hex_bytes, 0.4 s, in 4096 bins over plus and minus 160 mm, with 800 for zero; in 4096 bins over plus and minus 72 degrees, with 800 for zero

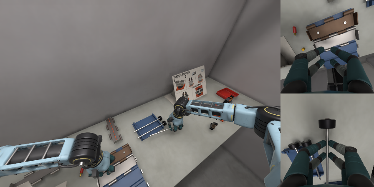R 223 621 364, 0 100 0, 34 0 -94, 2, tips 19 -9 130, 19 9 130, -19 9 131, -19 -9 131. L -154 533 116, 3 100 0, 98 -3 17, 14, tips 19 15 131, 19 -15 131, -19 -15 131, -19 15 131. Base. Camera 711, 0 66 75, 100 0 0

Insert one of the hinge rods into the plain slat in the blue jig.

50D8AF8C68067FE762FFF8008008008008008008008008008008008007FE8057FF800800800DEF800800800800800800800800800800800800801801801
